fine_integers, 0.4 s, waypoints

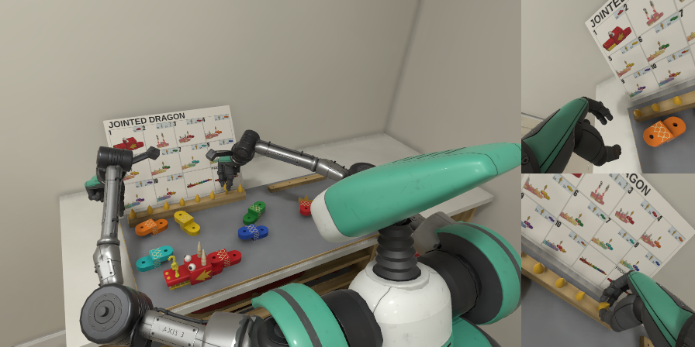R 759 59 83, 0 2 -100, 100 2 0, 9, tips 15 34 124, 24 57 126, 6 58 125, -10 40 62, -21 39 56. L 703 403 133, -1 0 -100, -95 -30 1, 45, tips 15 -17 125, 24 -77 126, 6 -77 126, -10 -40 66, -21 -39 59. Base. Camera -130 419 726, 75 -41 -53, -45 -89 6
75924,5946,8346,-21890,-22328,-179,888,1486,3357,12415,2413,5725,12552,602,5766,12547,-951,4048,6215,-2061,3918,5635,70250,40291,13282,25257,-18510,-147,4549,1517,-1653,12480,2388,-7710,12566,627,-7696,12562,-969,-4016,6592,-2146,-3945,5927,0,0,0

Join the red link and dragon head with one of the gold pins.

70131,9220,11217,-21898,-22332,-167,0,1632,5015,11841,2193,4740,12188,563,4890,12132,-997,4047,5796,-2060,3966,5344,70243,40302,13271,25256,-18510,-142,4554,1523,-1641,12481,2385,-7715,12563,624,-7700,12559,-972,-4090,6604,-2088,-3960,5840,-5,-3,-2
